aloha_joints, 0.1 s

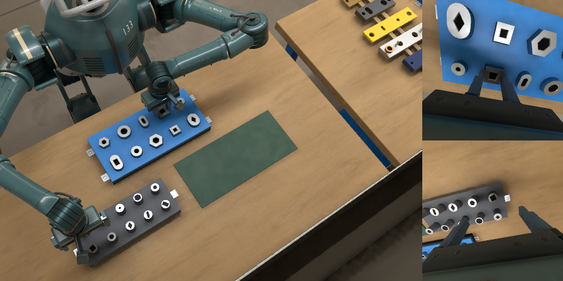R joints 106 43 -96 69 -81 98 -154, 556 -309 131, 0 0 -100, 1 -100 0, 110. L joints 105 29 -98 130 -80 81 -80, 293 64 50, 0 0 -100, 1 -100 0, 36. Torso joints 254. Base. Camera 882 -210 1253, -31 27 -91, 53 84 6
[1.838, 0.501, -1.710, 2.265, -1.391, 1.416, -1.394, 0.32, 1.848, 0.745, -1.682, 1.211, -1.406, 1.718, -2.684, 1.00, 0.254, 0.000, 0.000, 0.000]

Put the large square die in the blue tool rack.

[1.837, 0.501, -1.710, 2.265, -1.392, 1.416, -1.394, 0.54, 1.845, 0.742, -1.682, 1.205, -1.407, 1.716, -2.686, 0.64, 0.254, 0.000, 0.000, 0.000]
